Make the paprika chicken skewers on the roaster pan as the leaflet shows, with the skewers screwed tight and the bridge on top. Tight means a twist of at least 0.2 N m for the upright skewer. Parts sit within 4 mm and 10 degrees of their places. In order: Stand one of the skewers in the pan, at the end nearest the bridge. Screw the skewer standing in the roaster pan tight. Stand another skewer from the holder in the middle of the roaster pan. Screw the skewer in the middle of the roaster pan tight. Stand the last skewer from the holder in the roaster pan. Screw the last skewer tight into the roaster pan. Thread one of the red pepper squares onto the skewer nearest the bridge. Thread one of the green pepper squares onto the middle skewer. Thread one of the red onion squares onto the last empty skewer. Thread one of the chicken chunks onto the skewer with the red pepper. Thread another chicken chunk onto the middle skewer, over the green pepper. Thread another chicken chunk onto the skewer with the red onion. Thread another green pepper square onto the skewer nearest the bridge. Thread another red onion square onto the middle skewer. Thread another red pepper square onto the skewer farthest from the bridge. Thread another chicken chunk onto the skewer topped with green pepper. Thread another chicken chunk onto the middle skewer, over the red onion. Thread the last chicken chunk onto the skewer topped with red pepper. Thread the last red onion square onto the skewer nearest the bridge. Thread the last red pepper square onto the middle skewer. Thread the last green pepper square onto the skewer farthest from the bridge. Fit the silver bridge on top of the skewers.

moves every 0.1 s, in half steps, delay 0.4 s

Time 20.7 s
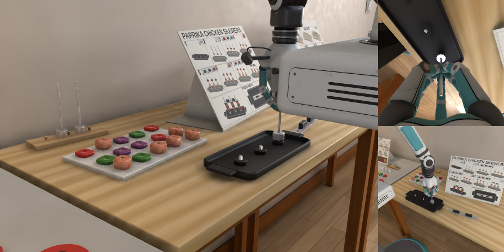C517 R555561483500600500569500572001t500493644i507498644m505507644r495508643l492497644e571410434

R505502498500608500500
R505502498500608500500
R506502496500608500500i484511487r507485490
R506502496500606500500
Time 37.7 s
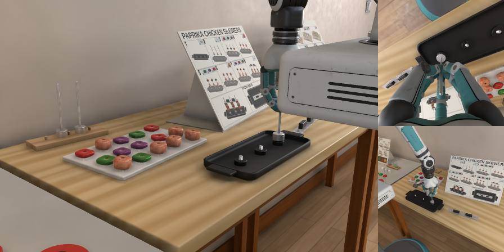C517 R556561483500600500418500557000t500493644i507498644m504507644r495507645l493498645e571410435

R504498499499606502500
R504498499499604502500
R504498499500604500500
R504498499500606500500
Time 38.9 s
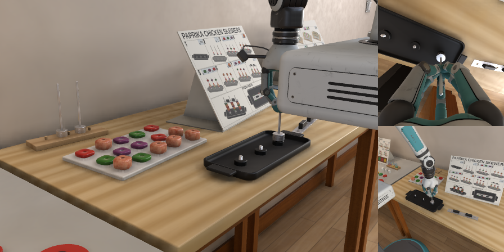C517 R556561483500600500598500521000t500492645i507498645m504506644r495506645l493497645e570410435

R504498499502606501500i475508479r515473475l528513475
R504498499500582500500
R504498499500540500500
R504498499500512500500
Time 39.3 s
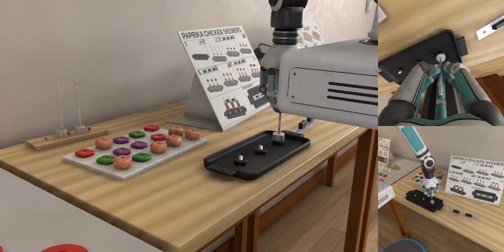C517 R556561483500600500584500446000t500492645i507498645m504506644r495506645l492497645e571410435

hold
hold
Rt500510494i486504491m492488491r509486489l516507489
R504496499t500499500i499500500m500499500r501500500l501500500
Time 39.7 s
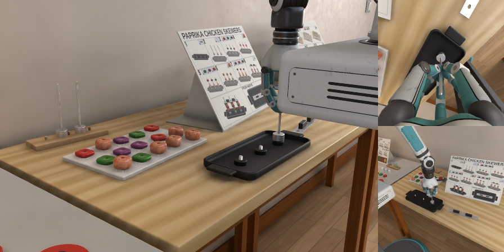C517 R556561483500600500551500414000t500492645i507498645m504506644r494505645l493497645e571410435

Ri501500500m500501500r500501500l499500500
hold
Rt500500499i501500499m500501499r499500499l500500499
Rt500500499m501501499
Rt500496499i505499500m503504500r497503499l496499499
Rt500490500i508497501m506507501r495508500l492498499
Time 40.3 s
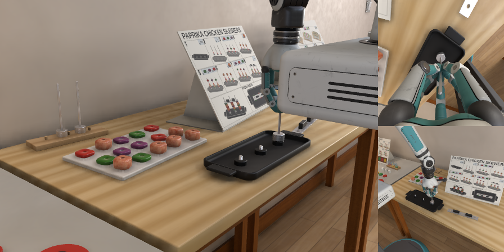C517 R556561483500600500550500413003t500490646i508497645m505507645r493507646l490496647e571410434

Rt500490501i508497501m506506502r495509500l490498499
Rt500494502i507497502m505505502r497507501l493498501
Rr499503501l497499501
Rl500500501
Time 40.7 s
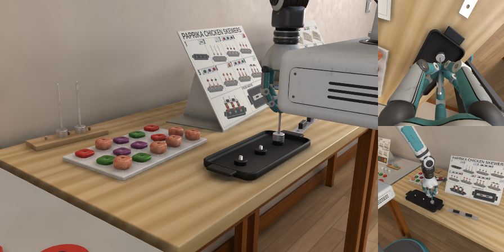C517 R556561483500600500550500414008t500488645i511497645m506510644r491509645l488495646e571410434

hold
hold
R500498500500476500500
R500498500500436500500
R501498498500406500500
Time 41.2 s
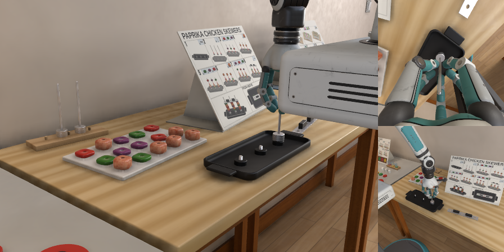C517 R556561483500600500550500414024t500480647i519494647m511516646r488516646l480494646e571410434

R501498498500396500500
R503498499500396500500
R503498499500396500500
R503498499500396500500
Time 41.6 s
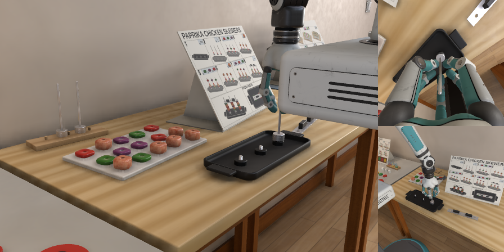C517 R556561483500600500574500433024t500480647i519494647m511516646r488516646l481494646e571410434

R501498498500396500500
R500498500500396500500
R500498500500396500500
R503500499500396500500
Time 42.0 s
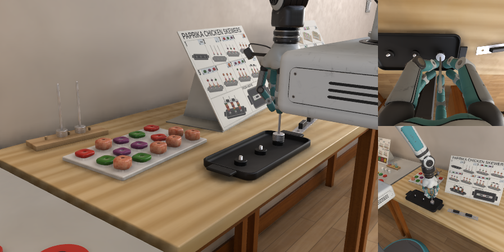C517 R556561483500600500600500505024t500480647i519494647m511516646r488516646l481494646e571410434

R503500499500396500500
R503498499500396500500
R500498500500396500500
R501498498500396500500
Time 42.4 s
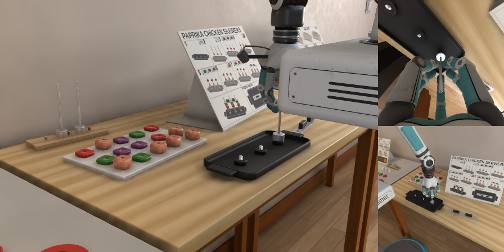C517 R556560483500600500568500573024t500480647i519494647m511516646r488516646l481494646e571410434

R501498498500396500500
R503498499500396500500
R502500501500396500500
R502500501500396500500
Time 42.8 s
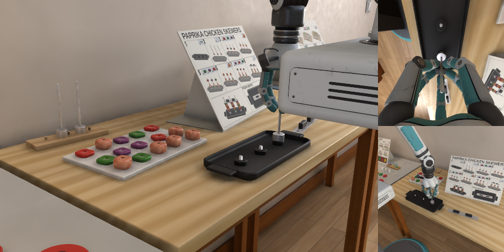C517 R556560483500600500498500600024t500480647i519494647m511516646r488516646l481494646e571410434

R500498500500394500500
R501498498500394500500
R501498498500396500500
R503500499501396498500
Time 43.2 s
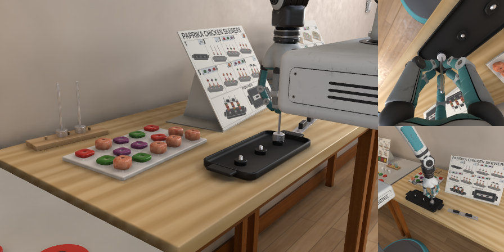C517 R556560483500600500428500570024t500480647i519494647m511516646r488516646l481494646e571410434

R503500499501396498500
R501498498500396500500
R501498498500396500500
R503498499500396500500
